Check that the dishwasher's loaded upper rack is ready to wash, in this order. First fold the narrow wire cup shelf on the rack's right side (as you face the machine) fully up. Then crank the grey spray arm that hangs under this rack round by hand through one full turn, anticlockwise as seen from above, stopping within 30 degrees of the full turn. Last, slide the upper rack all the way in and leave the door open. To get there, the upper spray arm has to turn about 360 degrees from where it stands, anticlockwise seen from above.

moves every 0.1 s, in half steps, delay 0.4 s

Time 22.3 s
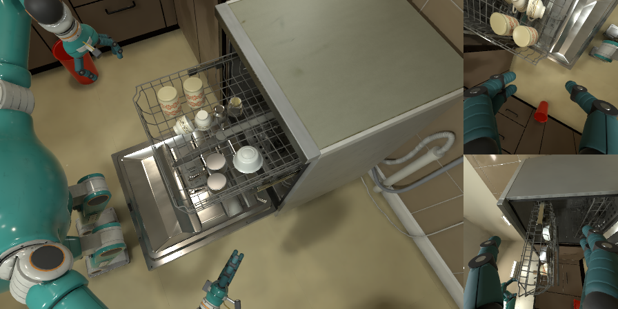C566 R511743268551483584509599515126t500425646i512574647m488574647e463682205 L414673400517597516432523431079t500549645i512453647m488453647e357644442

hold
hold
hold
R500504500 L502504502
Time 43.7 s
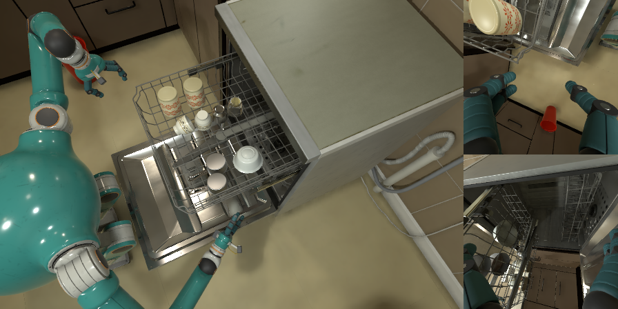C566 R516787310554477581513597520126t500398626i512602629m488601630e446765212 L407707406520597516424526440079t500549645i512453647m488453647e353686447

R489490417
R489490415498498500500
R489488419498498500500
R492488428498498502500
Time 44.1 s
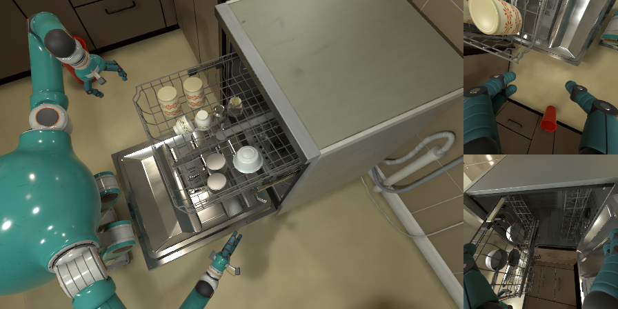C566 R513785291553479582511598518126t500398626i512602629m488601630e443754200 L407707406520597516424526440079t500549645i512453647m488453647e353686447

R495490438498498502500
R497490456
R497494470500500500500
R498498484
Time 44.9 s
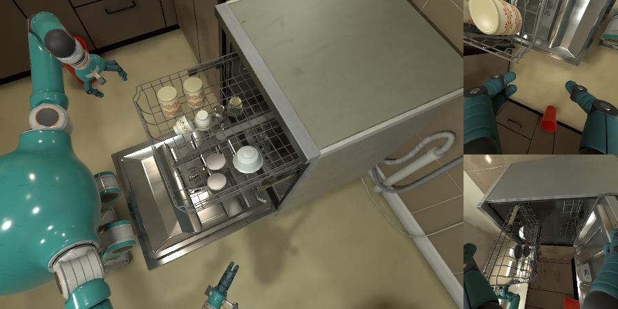C566 R510781264552482584509598515126t500398626i512602629m488601630e441733189 L407707406520597516424526440079t500549645i512453647m488453647e353686447

L500500486497506506500e523500504
L501500476493508511500
L501500470491510513500e541494504
L502502468492510515500
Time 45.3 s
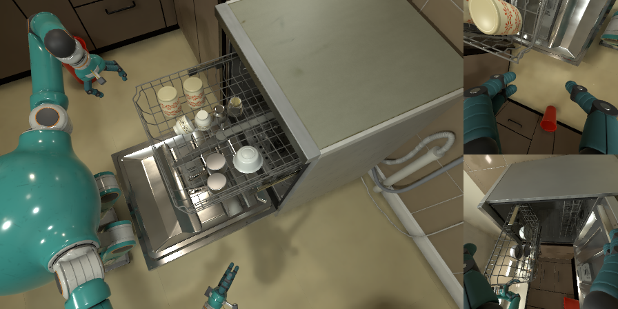C566 R510781263552482584509598515126t500398626i512602629m488601630e441733188 L407707406519597516424525440079t500549645i512453647m488453647e354686447

L502502466491510513500e544494499
L504506467491510513500
R500500500 L504506465491512513500
L504508463492512515500
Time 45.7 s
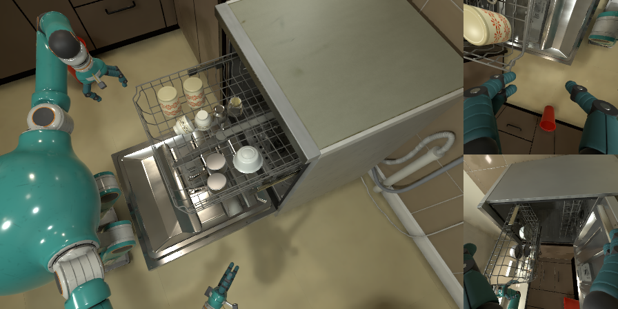C566 R510781263552482584509598515126t500398626i512602629m488601630e441733189 L407707399511599509418514445079t500549645i512453647m488453647e364685448

L504510461491510513500
L506514459491508513500
L508518459491508513500
L509522457493508511500
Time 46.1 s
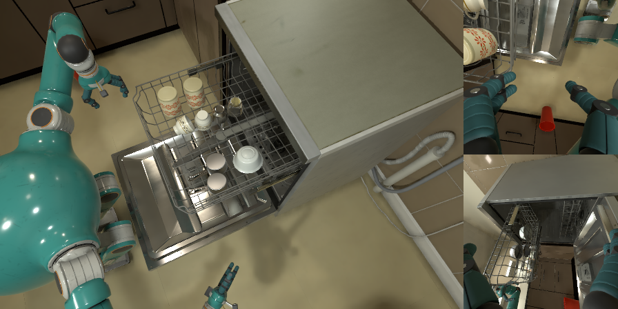C566 R510781263552482584509598515126t500398626i512602629m488601630e441733189 L407709391501600503413502452079t500549645i512453647m488453647e374685448

L511526457493508509500e547504489
L512528460495506507500
L510528467
L512524477498502500500
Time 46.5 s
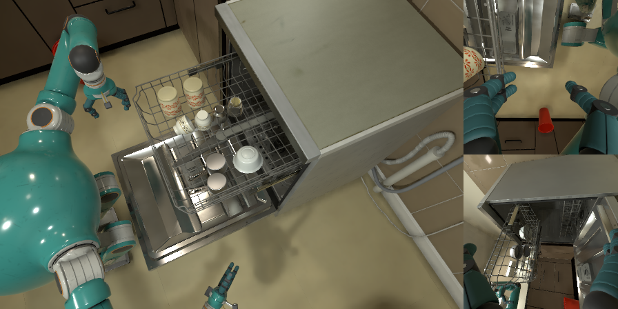C566 R510781263552482584509598515126t500398626i512602629m488601630e441733189 L409713382492600497410491457079t500549645i512453647m488453647e386686445

L508518483
L503510492
hold
hold
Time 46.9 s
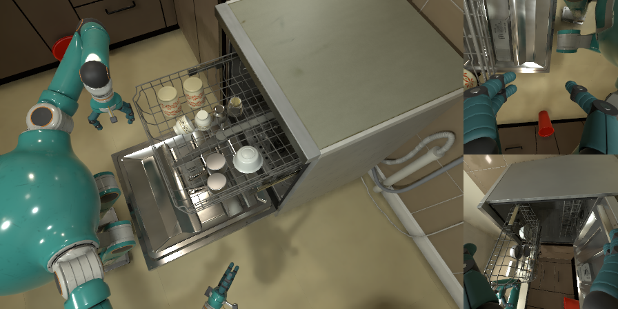C566 R510781263552482584509598515126t500398626i512602629m488601630e441733189 L411718375488599495409487460079t500549645i512453647m488453647e393687443

hold
L506500503500500502500
L515502504
L517504506500498500500
L515502506502498496500
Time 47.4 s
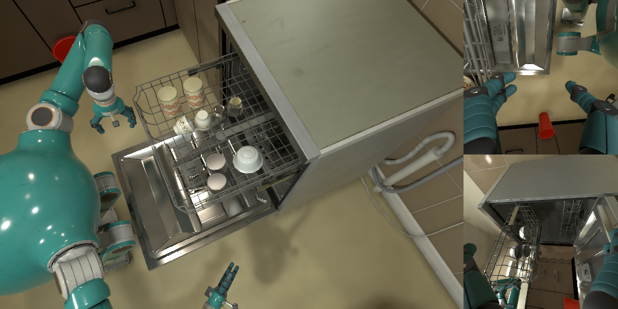C566 R510781263552482584509598515126t500398626i512602629m488601630e441733189 L412720373488599495409487461079t500549645i512453647m488453647e396688443

L517502508503500494500
L521502510
L527504511503500494500e498500500
L532506513503500492500
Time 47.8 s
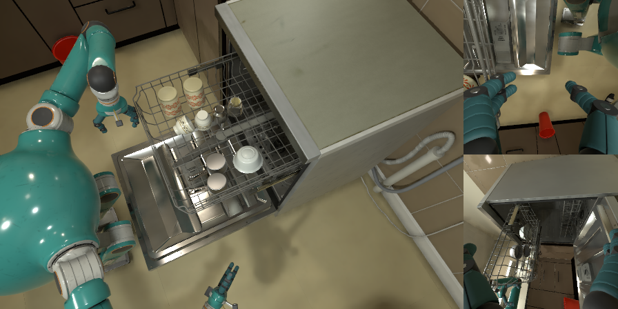C566 R510781263552482584509598515126t500398626i512602629m488601630e441733189 L414720375488599495409487460079t500549645i512453647m488453647e397689443

L536506514503500492500i500497499m500497499e494496503
L538506518505500489500e492490503
L542508519505500489500i500496499m500496499
L545508521505500489500m500496500e498502500
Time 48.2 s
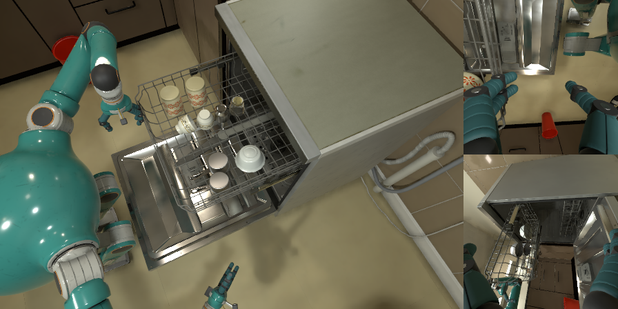C566 R510781263552482584509598515126t500398626i512602629m488601630e441733189 L418721376492600497409491460078t500549645i512455647m488455647e397690443

L547508521505500489500i500495500m500495500e496496500
L547508521505500489500e494492501
L544508519505500487500
L544508519505500487500m500497500
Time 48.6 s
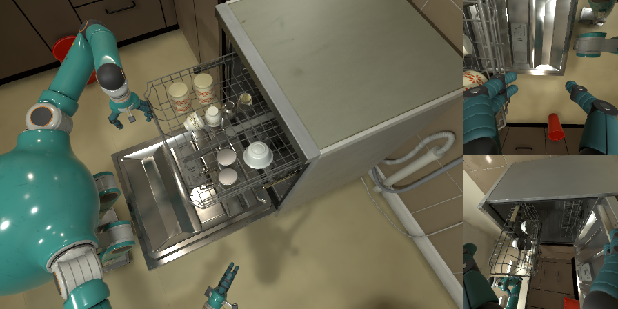C566 R510781263552482584509598515126t500398626i512602629m488601630e441733189 L427722380500600500408500460078t500549645i512454646m488454646e396689443

L546508519505500489500
L546508519505500489500
L546508519505500489500
L545508521505500489500m500498500e502504500
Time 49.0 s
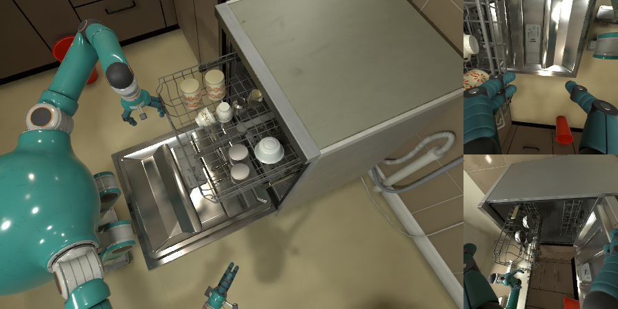C566 R510781263552482584509598515126t500398626i512602629m488601630e441733189 L438723385510599505409511460080t500549645i512452646m488452646e395689443

L547506521505500489500
L547506521505500489500i500499500m500499500
L546506519505500487500
L544506519505500487500i500499500m500499500
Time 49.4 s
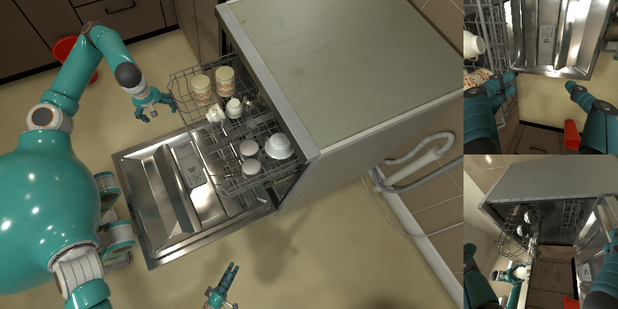C566 R510781263552482584509598515126t500398626i512602629m488601630e441733189 L447725389517598508410519461080t500549645i512452647m488452647e397690443

L544504519505500489500
L547504521505500489500
L549504521505500487500
L546504519505500487500
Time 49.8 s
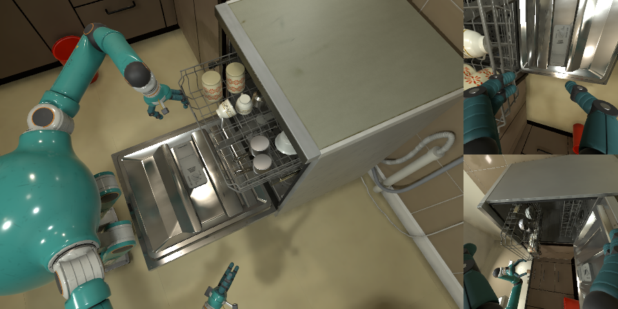C566 R510781263552482584509598515126t500398626i512602629m488601630e441733188 L457726393526596512412528462080t500549645i512452647m488452647e398692443

L546506519505500489500e506502497
L546506519505500489500i500497500m500497500
L547504521505500489500
L547504521505500487500
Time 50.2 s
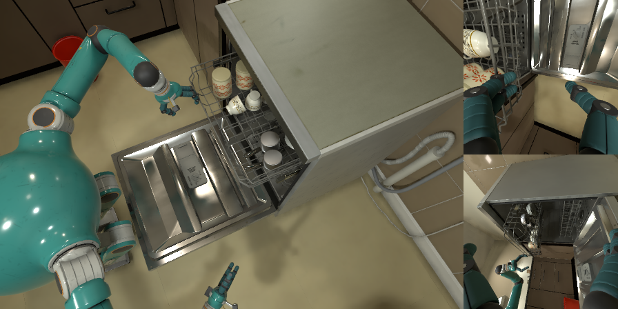C566 R510781263552482584509598515126t500398626i512602629m488601630e441733188 L469727398535592515415538463079t500549645i512453647m488453647e400694442

L547504523505500487500
L547504523505500487500m500496500
L549504523505500489500
L549504521505500489500m500496499
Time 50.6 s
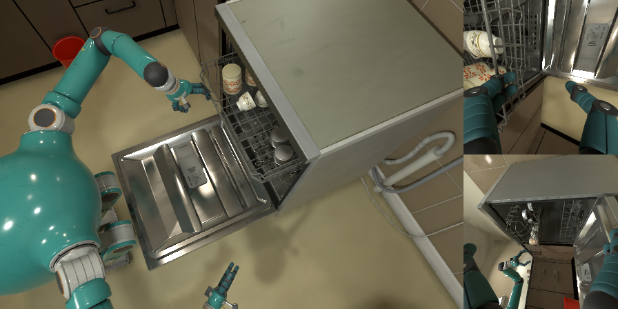C566 R510781263552482584509598515126t500398626i512602629m488601630e441733188 L478728402541589518418545464079t500549645i512453647m488453647e401695441

L547504521505500487500i500496499
L546502519505500487500
L546502519507500487500
L546504519505500489500i500496500
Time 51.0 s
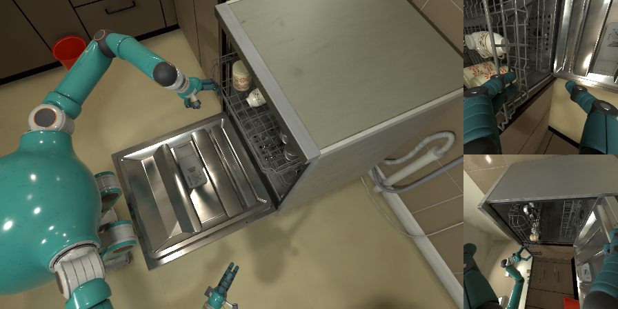C566 R510781263552482584509598515126t500398626i512602629m488601630e441733188 L488729407549585521422553466079t500549645i512453647m488453647e404697441

L544502519503500494500m500496500
L542500517m500496500
L536500516
L532500513
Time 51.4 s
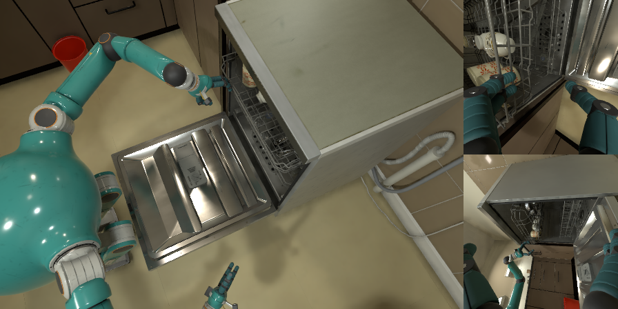C566 R510781263552482584509598515126t500398626i512602629m488601630e441733188 L499729412556579525428562469079t500549645i512453646m488453646e406699439

L527498511
L523498510
L519498508
L515500506
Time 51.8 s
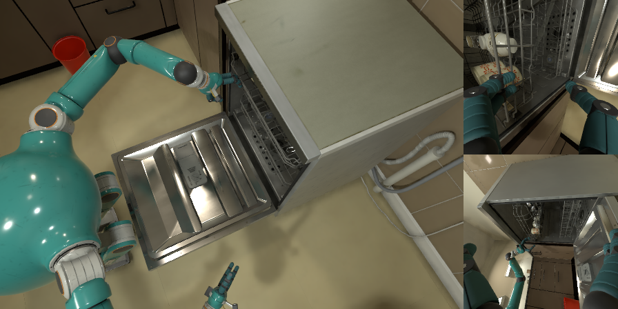C566 R510781263552482584509598515126t500398626i512602629m488601630e441733188 L508730415558577526429564470080t500549645i512452647m488452646e410701437

hold
Li500498500
hold
Lm500498500
